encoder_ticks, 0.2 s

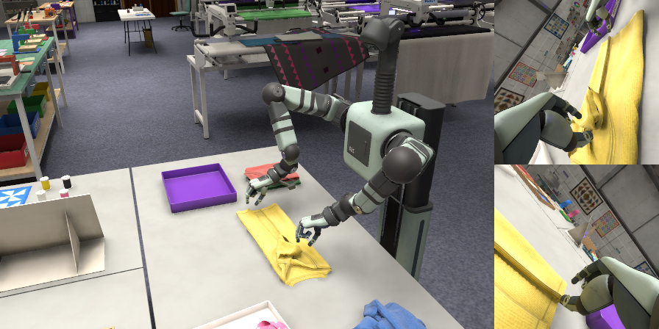R joints 114 11 30 129 53 67 25, 477 -151 54, 38 1 -93, 93 0 38, 14, tips 12 21 105, 13 58 105, 6 36 63, -8 34 56. L joints 123 44 10 143 -21 51 -87, 401 163 68, 28 0 -96, -84 49 -24, 15, tips 12 -20 104, 13 -59 105, 6 -36 62, -8 -34 56. Torso joints 709. Base. Camera 895 1185 893, -26 -86 -44, -95 30 -3
3347,2169,2390,3520,2651,2812,2328,14,12,21,105,13,58,105,6,36,63,-8,34,56,3450,2546,2164,3680,1807,2626,1053,15,12,-20,104,13,-59,105,6,-36,62,-8,-34,56,709,0,0,2048

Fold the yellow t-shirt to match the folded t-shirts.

3340,2169,2405,3519,2684,2810,2348,14,13,21,104,12,57,105,6,36,62,-8,34,56,3450,2556,2160,3680,1801,2620,1039,15,13,-21,104,12,-58,105,5,-36,62,-8,-34,55,709,-2,16,2037
